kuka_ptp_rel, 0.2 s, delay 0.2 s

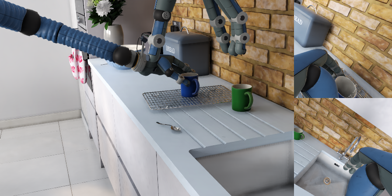R joints 156 2 -2 115 6 -4 -9, 685 -284 358, 0 0 -100, 100 0 0, 154, tips 26 -17 196, 37 167 198, 7 168 200, -22 168 194. L joints 62 47 94 69 1 23 -24, 966 428 93, 65 -54 -54, -64 -77 0, 74, tips 27 -24 198, 37 -123 200, 7 -125 199, -22 -118 193. Torso joints 452. Camera 360 -1053 496, 26 92 -29, 96 -28 -6

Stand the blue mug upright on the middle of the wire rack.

L: PTP_REL {A1 0.13, A2 0.82, A3 -0.14, A4 1.01, A5 0.17, A6 0.20, A7 -0.02}
L: GRIP(107.7)
L: SET_thumb({thumb_x -0.8, thumb_y 11.7, thumb_z 0.0})
L: SET_index({index_x 0.0, index_y -11.8, index_z 0.0})
L: SET_middle({middle_x 0.0, middle_y -11.2, middle_z 0.1})
L: SET_ring({ring_x 0.0, ring_y -13.9, ring_z 0.1})
